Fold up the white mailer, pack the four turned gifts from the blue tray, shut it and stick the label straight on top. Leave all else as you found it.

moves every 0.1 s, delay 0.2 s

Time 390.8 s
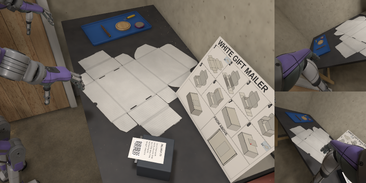C548 R434649391500600500574500567096t515488623i521606624m504606625r487607622e369550354 L386654496500600500426500433096t515512623i521394624m504394625r487393622e321638529

hold
R500503500 L500503500
R500510500e501509501 L500511500e501509501
R500519500e501518502 L500520500e502517503
R500526500500500501500e501525501 L500527500499500501500e502522504
R500527500e503526497 L500527500e501522504
R500524500e502524498 L500524500500500500500e501520503
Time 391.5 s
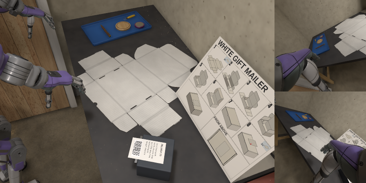C548 R434655391500600500574500567096t515488623i521606624m504606625r487607622e369554354 L386660496500600500426500433096t515512623i521394624m504394625r487393622e321642530

R500521500e500521499 L500521500e502518503
R500519500e499520500 L500519500e502517503
R500520500e499520500 L500519500e502517503
R500515500500500499500e496518502 L500514500e504515503
R500508500e495511502 Le504509502
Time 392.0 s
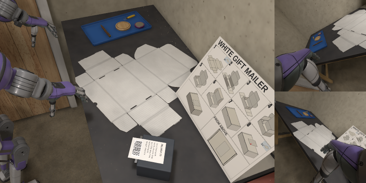C548 R434667391499600500574501567096t515488623i521606624m504606625r487607622e370566353 L386672496500600499426499433096t515512623i521394624m504394625r487393622e321652532

L500501500501500499500
R500499500 L500499500
L500501500500500500500
hold
Lt500496501i501493497m500505500r500505500
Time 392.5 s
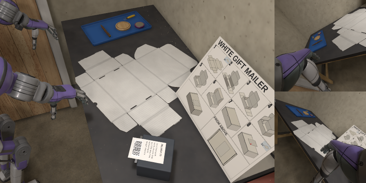C548 R434670391500600500574500567096t515488623i521606624m504606625r487607622e368571354 L386675496500600500426500433096t515512623i521394624m504394625r487393622e323656533

Lt499484502i502491496m500519501r500513502
Lt499473503i503492497m500519501r499519503
Lt499458501i502492496m498512503r496519502
Lt502457495i502493496m500518497r497519500
Lt505456487i501493496m501518497r499519498
Lt508459480i501490494m502518496r502518497
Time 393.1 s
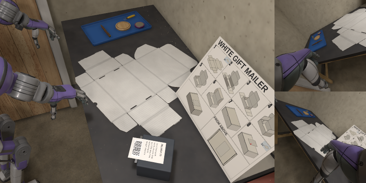C548 R434670391500600500574500567096t515488623i521606624m504606625r487607622e369571354 L386675496500600500426500433072t514486626i524386621m504412627r486412624e323656532

Lt508465474i501489493m501517494r503517496
Lt508472472i501490493m500516493r503517494
Li501492493m500516492r502516493
Li501492493m500514491r502515492
Li501492492m500514490r502514491
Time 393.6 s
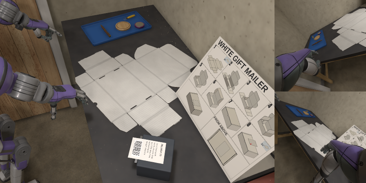C548 R434670391500600500574500567096t515488623i521606624m504606625r487607622e369571354 L386675496500600500426500433003t524424598i525372612m505440619r487440619e323656532

Lt504500499i501490490m500513489r502513490
Lt505501500i501492492m500511489r501513489
L500500503500500501500t505501500m500510488r501511488
L501501509499499505500t505500499m501509487r502510488e499490504
L502501519497497510500t502500500i500500499m501508487r501509487e498480508
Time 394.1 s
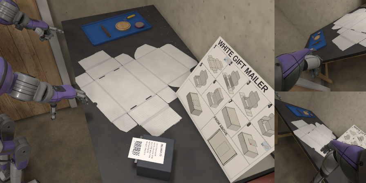C548 R434670391500600500574500567096t515488623i521606624m504606625r487607622e369571354 L386675496500600500426500433000t530417587i527358599m505461604r490463605e323656532

L502499529495495514500t498500500i500499498m501506488r501508487e497470511
L501493537492493516500t494500501i500500499m500503491r501504489e494464513
L500485540488490515500t494500500m500500493r500501492e491459513
L499477538485489512500t495500500m500499495r500499494e489459511
L498472534484489507500m500498495r500499494e488462509
